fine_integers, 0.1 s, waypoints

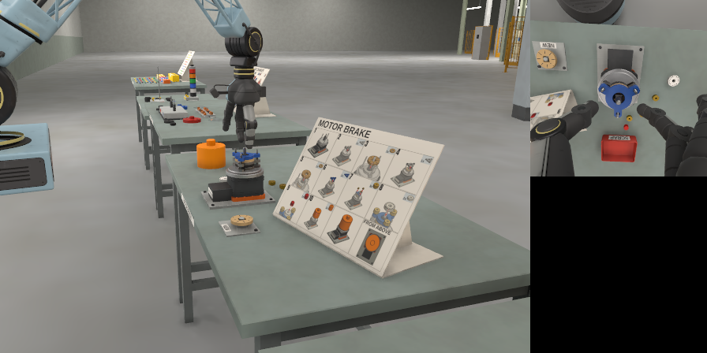R 705 181 189, 0 0 -100, 13 99 0, 65, tips 0 -47 176, 30 123 158, 0 42 178, -30 120 161. Base. Camera 186 -1097 472, 40 87 -28, 91 -42 0
70453,18080,18922,-1992,-31331,31,6530,0,-4654,17572,3034,12336,15752,0,4206,17794,-3034,11981,16129,0,0,0

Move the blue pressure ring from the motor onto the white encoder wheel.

70481,18102,18907,-2218,-31315,-27,6865,0,-4756,17584,3034,12448,15624,0,4502,17806,-3034,12457,15667,-6,0,2
